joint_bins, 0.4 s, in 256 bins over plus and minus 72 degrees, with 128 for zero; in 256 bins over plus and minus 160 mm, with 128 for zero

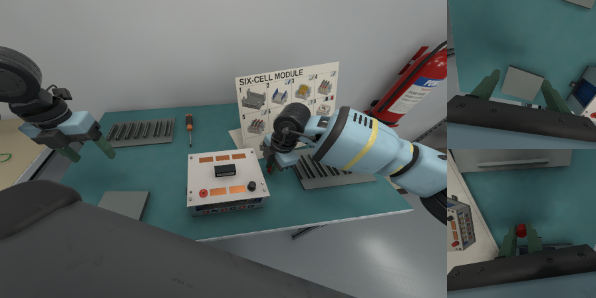R joints 105 20 -87 91 -99 90 -53, 505 -58 34, 0 -1 -100, -83 -55 1, 19. L joints 109 95 -70 131 100 -100 61, 320 426 161, -1 0 -100, 40 -92 0, 80. Torso joints 420. Base. Head 16 49. Camera 181 22 474, 63 18 -76, 28 -96 0

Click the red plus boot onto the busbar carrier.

141 127 137 129 141 142 129 0 128 128 128 128 128 128 128 185 128 128 128 128 128 128
